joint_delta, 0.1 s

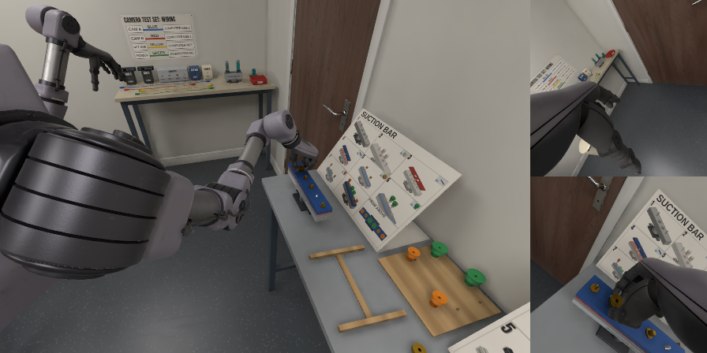R joints 39 -7 63 -33 -79 51, 664 -283 104, 0 1 -100, 67 -74 -1, 18, tips 14 29 124, 22 63 125, 5 61 123, -12 42 57, -27 39 52. L joints 48 28 98 29 -108 4, 592 425 345, 0 0 -100, -100 0 0, 96, tips 15 12 123, 26 -105 124, 5 -106 125, -16 -106 122, -40 -102 103. Torso joints 516. Base. Camera -51 -409 623, 74 27 -62, 35 -94 1

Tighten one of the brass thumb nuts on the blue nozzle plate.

R588485319414421792485t504515496i499493498m500498500r500501500l500501499 L502499498499500499500 B500500500
